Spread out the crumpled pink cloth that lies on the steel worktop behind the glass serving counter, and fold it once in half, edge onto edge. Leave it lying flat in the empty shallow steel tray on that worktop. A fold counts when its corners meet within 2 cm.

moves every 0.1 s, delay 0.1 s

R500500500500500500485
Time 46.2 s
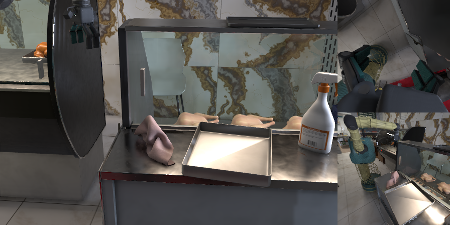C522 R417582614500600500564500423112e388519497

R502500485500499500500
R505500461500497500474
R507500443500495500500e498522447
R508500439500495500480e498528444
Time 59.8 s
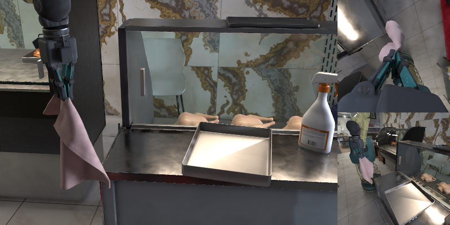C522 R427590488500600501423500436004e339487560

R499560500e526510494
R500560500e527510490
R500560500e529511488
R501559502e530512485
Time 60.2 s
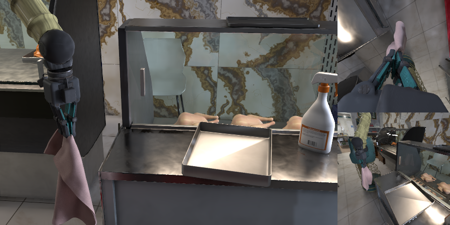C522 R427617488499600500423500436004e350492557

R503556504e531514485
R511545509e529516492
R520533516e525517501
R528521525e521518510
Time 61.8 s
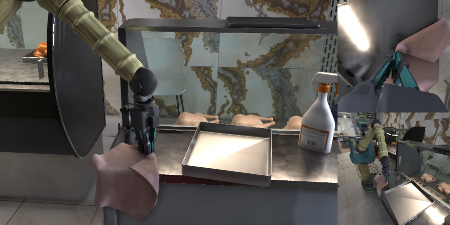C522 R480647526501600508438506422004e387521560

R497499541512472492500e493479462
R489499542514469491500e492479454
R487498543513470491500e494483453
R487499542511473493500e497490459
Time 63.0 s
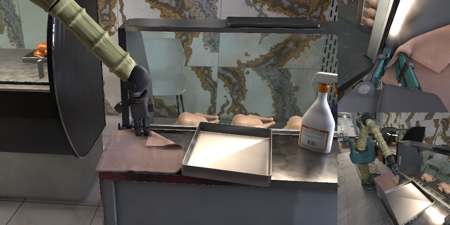C522 R474647562503593537502537407025e383511538

R498472463494498500490
R501471454487492500484
R505476451480487500491
R510479451477485499500e494501538
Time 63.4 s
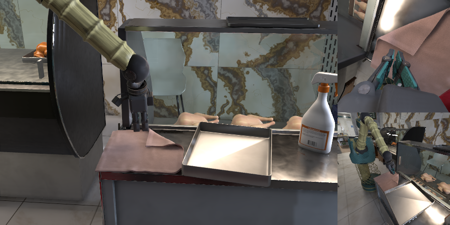C522 R474637545501597525510524403005e379507538

R509480455478486499500e497504535
R505487473486491500500
R501495491
hold
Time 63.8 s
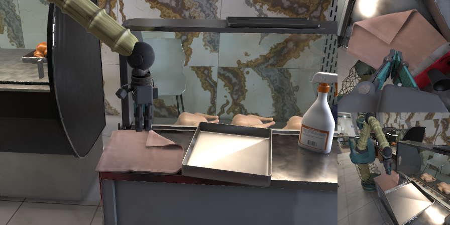C522 R477630530500600501526501403002e377507549

hold
hold
hold
hold
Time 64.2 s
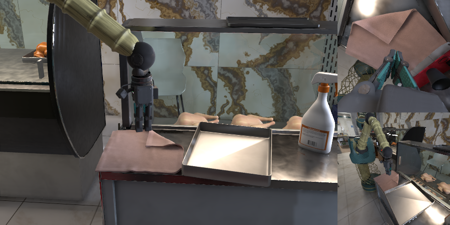C522 R477630530500600500526500403002e377507550

hold
R498503501499486498505
R496506502499471496506
R496508503499466496500
R496508502499466496503
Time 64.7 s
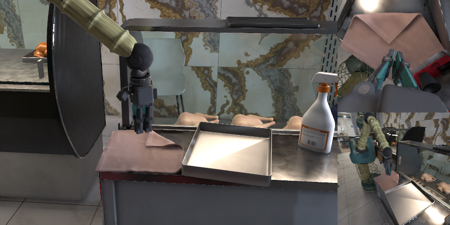C522 R476632531503600500546498411007e376505546

R497508503499466496500
R496508503499466496500e498496472
R496507502499466496500e499497471
R496508502498466496505e500499467
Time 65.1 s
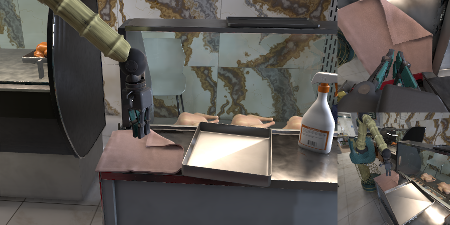C522 R475635532508600501584494446009e375503533

R497508503498466496500e501501464
R496508503499466496500e501503463
R497507502499466496500e502504463
R496507502499466496504e503507462
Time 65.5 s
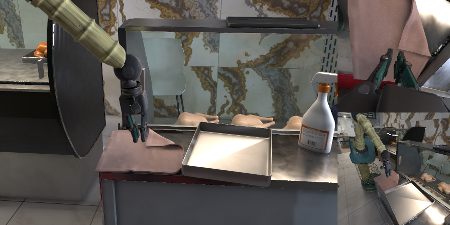C522 R473639533513599504599487495014e375503518

R496508503499466497500
R496509503499467497500
R497509502499469496500
R497511502499473497500
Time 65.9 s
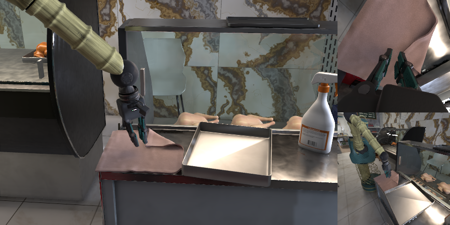C522 R472643534514599510587483545018e377507502

R498516502500484498500
R499519501500495500509
R501512504498500503500
R503508506496501505524
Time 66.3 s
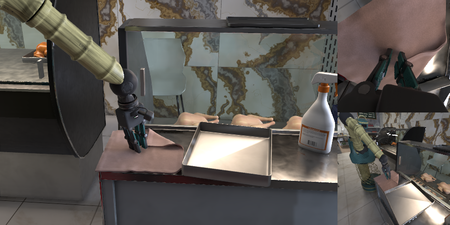C522 R472649535514598513572481567019e380512493

R505508508496501505500
R504509507496500504519
R504508507498500502500
R503508507499501502516
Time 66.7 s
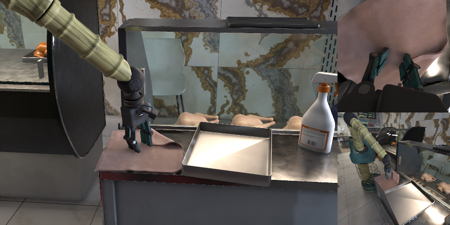C522 R473650537508599507573490568054e384514501

R504508507499501501500
R505508506499501501516
R504508507
R504509506500500501514
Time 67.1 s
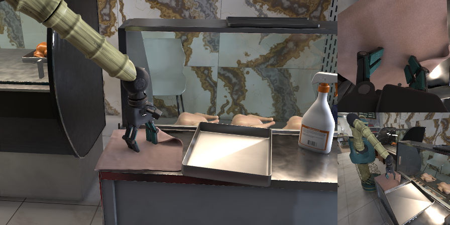C522 R475651540505600504573494568084e386515505

R503509506
R504508506500501500500
R510504512500501500500
R518503518499501501503
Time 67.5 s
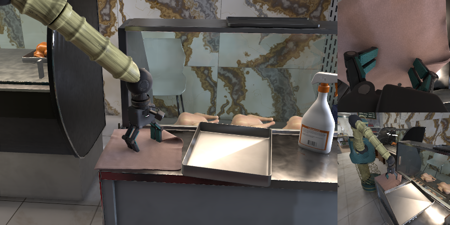C522 R477653542504600504573495568099e389517508

R523501521
R522498521501500499500
R521495521505500495497
R520491519508500491490
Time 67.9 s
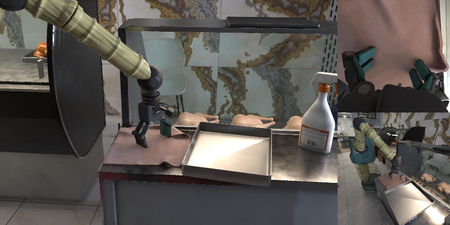C522 R485653550503600503573496568105e394522514

R512483511507501492490
R503476503505501495490e488488490
R498471495502502498500
R497472490500505500481
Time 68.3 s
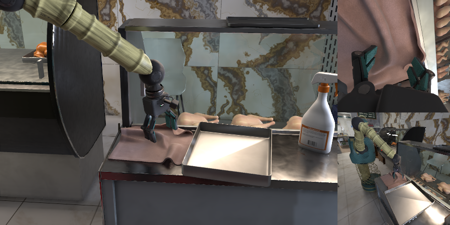C522 R491646555513599512573483566087e392520510

R506482484499516503500
R515492479498527506472
R520498477497533508500
R521499477497534508472
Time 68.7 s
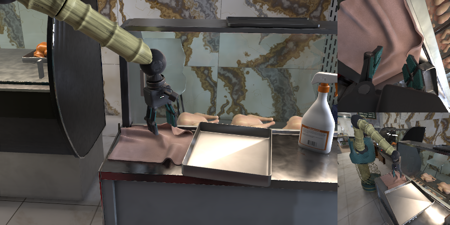C522 R493638548511599508587487548056e389517513

R521498476497533507500
R520498478498531506500
R512499487498519504500
R503500496499506502500
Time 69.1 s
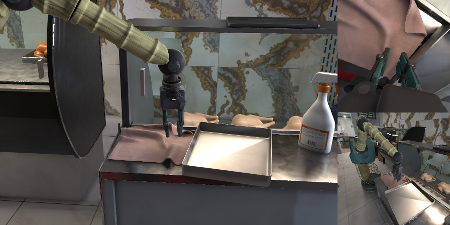C522 R503637538501600501600499500028e396524523

R499499500
R499498500500500499500
hold
hold
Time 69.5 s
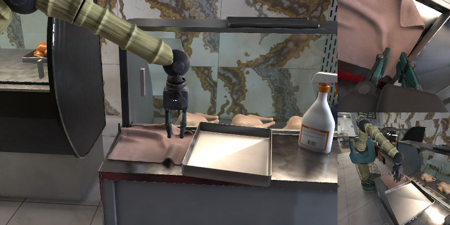C522 R504637537500600500600500494028e397525524

hold
hold
hold
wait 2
R496503507501486496496
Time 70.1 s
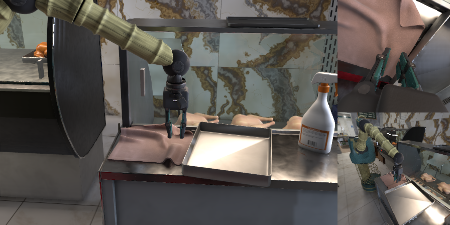C522 R504637537500600500600500494028e397525524

R493507515503472493492
R492508518504468492500
R493508518504468491496
R493509518503467491500
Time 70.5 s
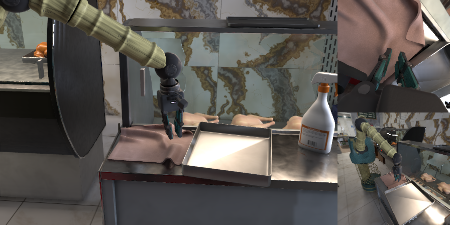C522 R501641543509599506594490532017e395523517

R493508518503467492497
R494509516504470493500
R495512513504475494500
R496517508502486496500
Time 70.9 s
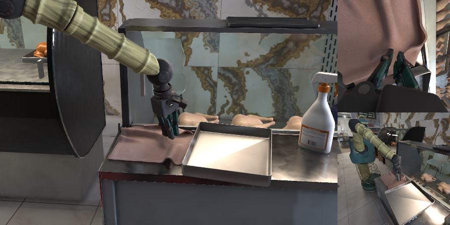C522 R499645550515597517567478571013e394525503

R498518504500495499506e506508500
R498511502497499503500e506504513
R497508500494501506515e507502521
R498508500493501506500e505502520
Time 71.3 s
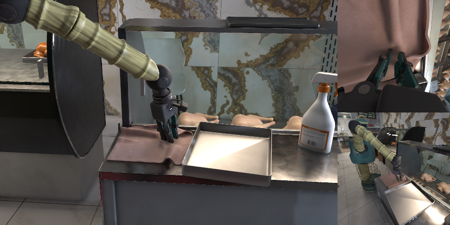C522 R498649552513598516560479577021e397528502

R497508498494501505514e504502515
R496507498496501503500e503502510
R497507498497500502513e502502508
R497506498498500502500e502502506
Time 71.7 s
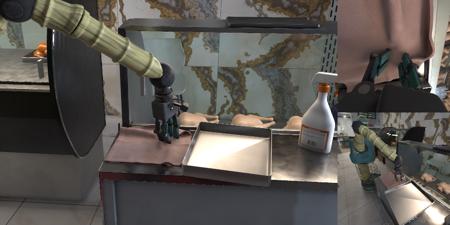C522 R497650551508599508562489578046e398528509

R497506497499501502511
R497505497
R497505497500501501512
R496505497500501500500
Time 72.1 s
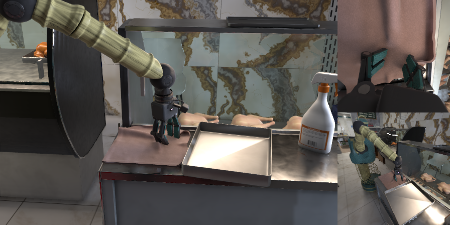C522 R496651551506600507562491578069e398528510

R496505498501500499512
R496505498
R496505498501501499512
R497505498503501498500
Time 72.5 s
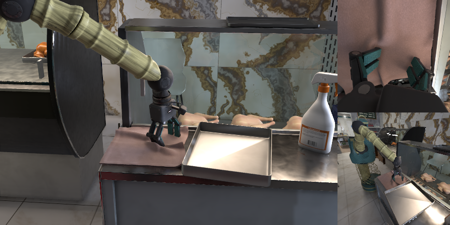C522 R495652550507599508561490578094e398528509

R497504498504501497506
hold
R499500499
R501487502
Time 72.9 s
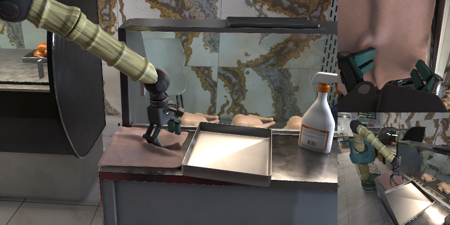C522 R494653549509599511562485577109e397527505

R503473502501502500485
R506470497500509501500
R507476492499518503463
R509485487498527504500
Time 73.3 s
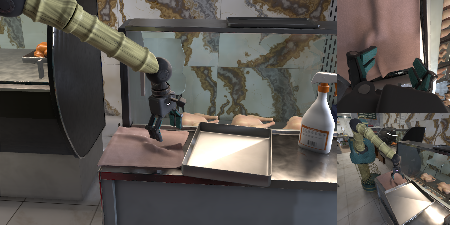C522 R496643548509599510569486571088e394524506

R511490482498532505473
R511491480498534505500
R511491480497534505466
R511491480497534505500
